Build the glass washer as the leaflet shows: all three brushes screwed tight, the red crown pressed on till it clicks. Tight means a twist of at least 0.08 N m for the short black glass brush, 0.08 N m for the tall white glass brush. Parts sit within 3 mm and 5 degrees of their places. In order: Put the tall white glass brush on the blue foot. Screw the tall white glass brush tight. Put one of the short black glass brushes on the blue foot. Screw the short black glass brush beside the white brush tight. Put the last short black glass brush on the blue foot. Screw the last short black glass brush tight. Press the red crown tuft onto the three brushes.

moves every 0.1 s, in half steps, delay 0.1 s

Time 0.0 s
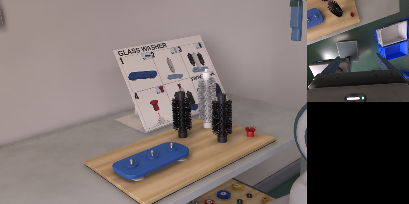C517 R589526444501600499591499541110e568450361

hold
R499500502
R494502508500500500496
R486502516
R478504525500500500495
R470506535
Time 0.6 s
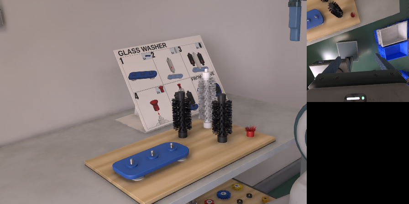C517 R587526446501600499591499541101e566450364

R463508546500500500494
R454510559
R446512567500500500494
R443512570
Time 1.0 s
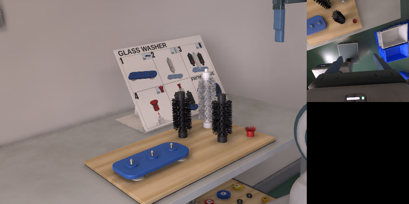C517 R579528457501600499591499541089e556452376

R443510570500500500494
R443510572
R442514575502500499494
R442514575
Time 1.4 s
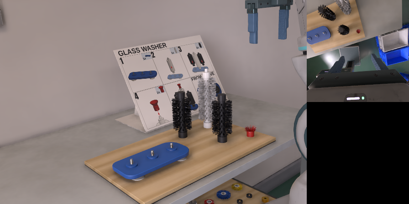C517 R568530469502600498591499541083e548455387

R446512573501500502494
R445510571501500502500e460540563
R445510571500500500494
R441512571
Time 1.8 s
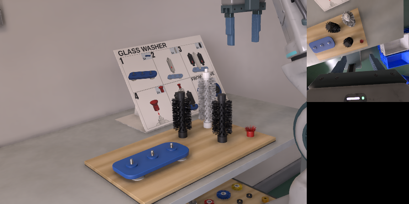C517 R555533487501600498591499541065e537465404

R445512571502500501494
R447516571
R447520569500500500495
R453530561500500500500
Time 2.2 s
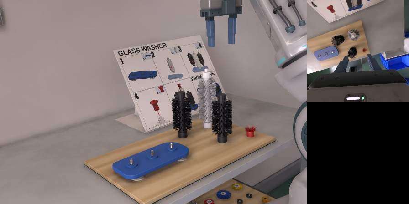C517 R545535499501600499591499541059e534472413

R463542546500500500497
R480546524
R489546511502500501500
R497536503
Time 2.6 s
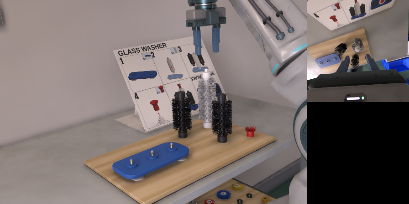C517 R537543509502600498591499541051e531482423

R500522500
R502512499
hold
hold
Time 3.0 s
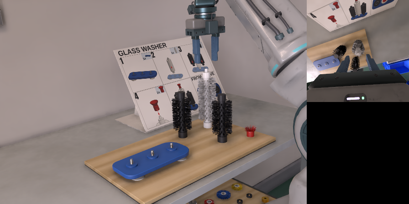C517 R536548510501600499591499541051e531483423

hold
R500508500500500500497
R500518500
R501530502500500500493
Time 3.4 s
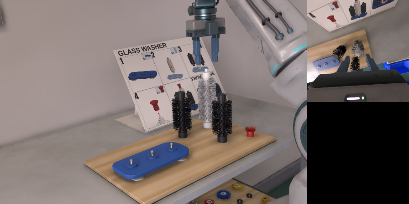C517 R536550510501600499591499541048e530483423

R501536502500500500490e488512508
R501538504
R501538502
R502532501
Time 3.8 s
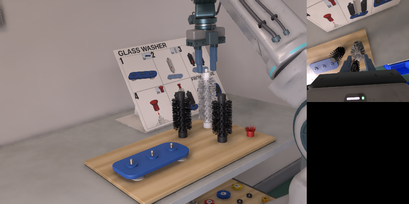C517 R536557510501600499591499541038e529485424

R502522501
hold
R500504500499500498497
R500500500499500498497
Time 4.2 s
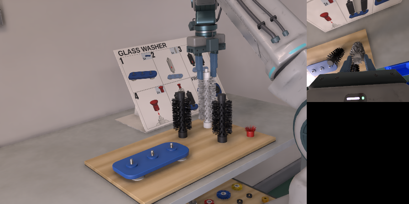C517 R537561511501600499591499541037e528486425

R500500500500500500500
hold
hold
hold
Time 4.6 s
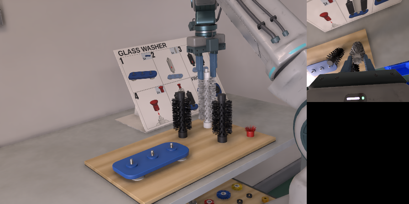C517 R537561511501600499591499541035e528486425

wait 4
R498500499500500500497
R498500499500500500493
hold
R500500500500500500472
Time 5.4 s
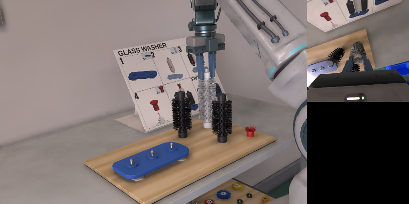C517 R536561510501600499591499541028e528486425

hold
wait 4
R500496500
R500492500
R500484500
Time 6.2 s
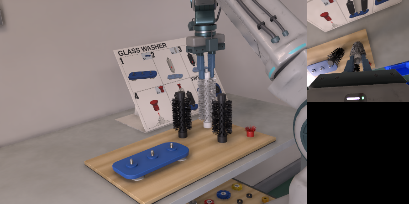C517 R536560510501600499591499541023e528486425

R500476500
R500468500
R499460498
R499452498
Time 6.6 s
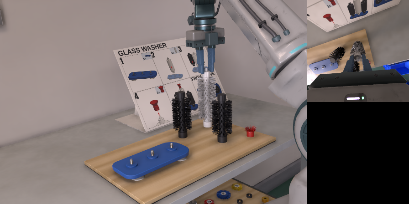C517 R536555510501600499591499541024e529485425

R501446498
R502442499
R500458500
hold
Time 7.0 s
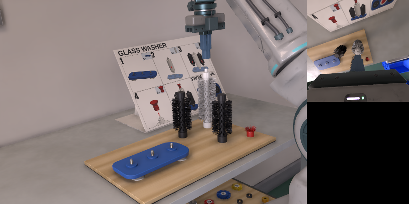C517 R537543510501600499591499541000e531482423

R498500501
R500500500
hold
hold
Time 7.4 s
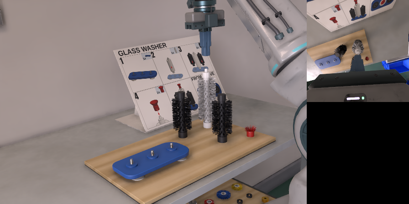C517 R536543510501600499591499541000e531482423

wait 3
R500502500500500500540
R500506500
R500514500
R500520500
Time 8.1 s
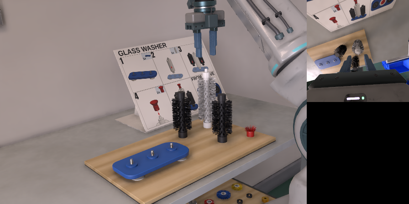C517 R536545510501600499591499541040e531482423

R500526500
R501528502
R502530499
R502530499
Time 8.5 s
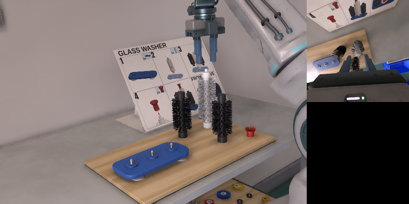C517 R536550510501600499591499541040e530483424

R500528500
R500528500
R500528500
R498528501
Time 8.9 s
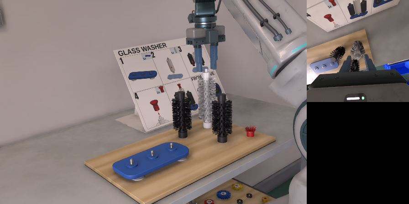C517 R537556510501600499591499541040e530484424

R499526502
R501522502
R501514502
R500508500
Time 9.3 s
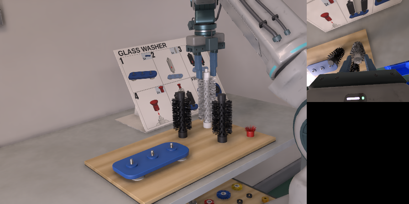C517 R536561511501600499591499541040e529486425

hold
hold
hold
R500500500500500500492
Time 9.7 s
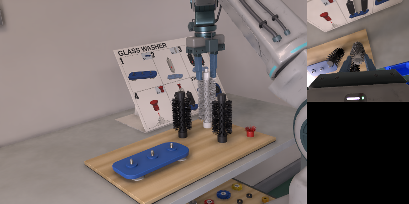C517 R536561511501600499591499541040e529486425

hold
hold
R501500498
R501500498500500500468
hold
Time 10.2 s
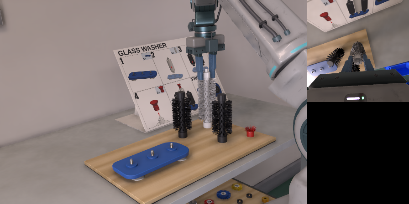C517 R536562510501600499591499541023e529486425

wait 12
R500498500
R500496500
hold
R500494500
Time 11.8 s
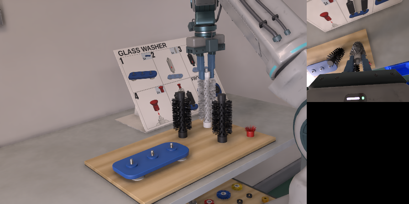C517 R536561510501600499591499541023e529486425

R501494502
R501492502
R500492500
R500492500
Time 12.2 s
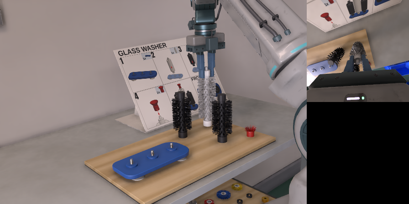C517 R536560511501600499591499541023e529485425

hold
hold
hold
R500496500
R499494498
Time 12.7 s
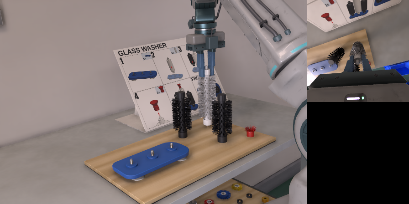C517 R536559511501600499591499541023e529485425

R499488498
R499482498
R492476502
R485476504
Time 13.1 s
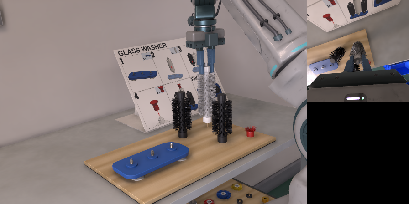C517 R536556511501600499591499541023e530484425

R473478508
R465480508
R456482512
R448484515
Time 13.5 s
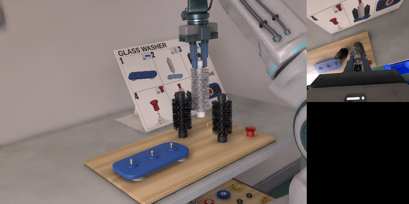C517 R529551512501600499591499541023e528486426

R443488518
R439490519
R437488514
R437488505
